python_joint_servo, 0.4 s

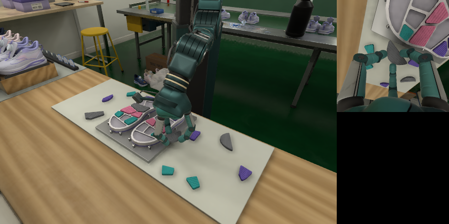R joints 28 23 75 -18 -62 -152, 503 -259 892, 1 0 -100, -60 80 -1, 35, tips 0 -24 152, 24 14 152, -22 13 152. Torso joints 785. Base. Camera 934 -347 1300, -79 15 -59, 19 98 -1
arm.servo_j([0.490, 0.403, 1.316, -0.311, -1.082, -2.652])
arm.gripper.move(0.035)
arm.move_thumb(0.000, -0.024, 0.152)
arm.move_index(0.024, 0.014, 0.152)
arm.move_middle(-0.022, 0.013, 0.152)
torso.move(0.785)
base.move(0.000, 0.000, 0.000)

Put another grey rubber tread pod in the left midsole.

arm.servo_j([0.658, 0.469, 1.211, -0.556, -1.251, -2.185])
arm.gripper.move(0.020)
arm.move_thumb(0.000, -0.020, 0.151)
arm.move_index(0.016, 0.010, 0.150)
arm.move_middle(-0.016, 0.010, 0.149)
